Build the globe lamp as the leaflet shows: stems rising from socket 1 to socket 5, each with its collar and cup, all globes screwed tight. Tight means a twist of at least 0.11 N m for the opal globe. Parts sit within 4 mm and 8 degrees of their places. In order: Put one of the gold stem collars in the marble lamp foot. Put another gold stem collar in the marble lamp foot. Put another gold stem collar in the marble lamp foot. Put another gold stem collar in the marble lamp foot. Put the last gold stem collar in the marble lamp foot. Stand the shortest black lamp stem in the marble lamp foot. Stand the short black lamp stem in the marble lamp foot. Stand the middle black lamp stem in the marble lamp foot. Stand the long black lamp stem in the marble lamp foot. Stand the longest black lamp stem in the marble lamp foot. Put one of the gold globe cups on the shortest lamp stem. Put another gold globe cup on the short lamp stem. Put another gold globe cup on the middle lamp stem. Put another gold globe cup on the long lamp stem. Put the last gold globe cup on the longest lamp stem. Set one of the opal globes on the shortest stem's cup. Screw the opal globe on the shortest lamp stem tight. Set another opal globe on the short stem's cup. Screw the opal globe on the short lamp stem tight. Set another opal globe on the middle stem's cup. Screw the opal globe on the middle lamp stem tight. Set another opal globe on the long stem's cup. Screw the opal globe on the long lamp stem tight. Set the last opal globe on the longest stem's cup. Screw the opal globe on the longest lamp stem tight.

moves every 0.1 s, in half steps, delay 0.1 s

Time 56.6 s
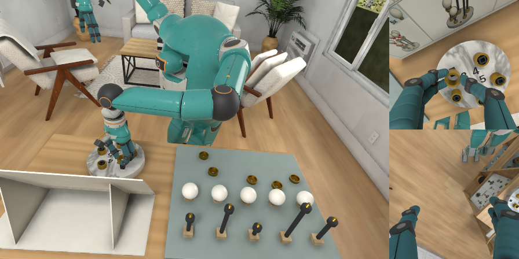C538 R394578504500600499566499425126t500425646i512574647m488574647e415521576 L451641385500600499412500548019t500517645i512482646m488481646e525575378

L501508501
L500506500
L500508500
L500508500
L500510500
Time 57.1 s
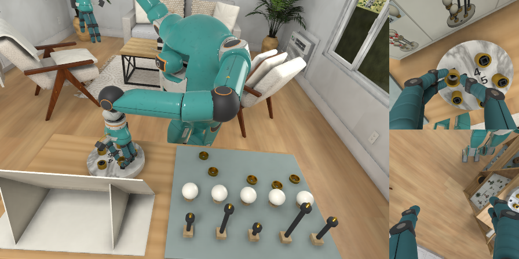C538 R394578504500600499566499425126t500425646i512574647m488574647e415521576 L451642385500600499412500548019t500517645i512482646m488481646e525576378

L500510500
L500510500
L500508500
L499508501
L499510501
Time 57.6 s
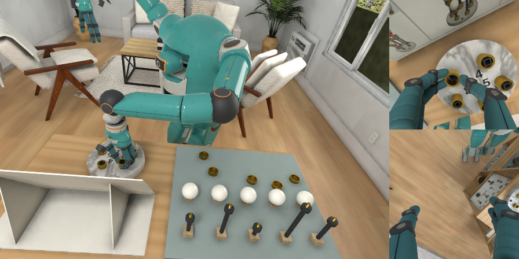C538 R394578504500600499566499425126t500425646i512574647m488574647e415521576 L452645385500600500412500548019t500517645i512482646m488481646e525577378

L500510500
L501510499
L500508500
L500508500
hold
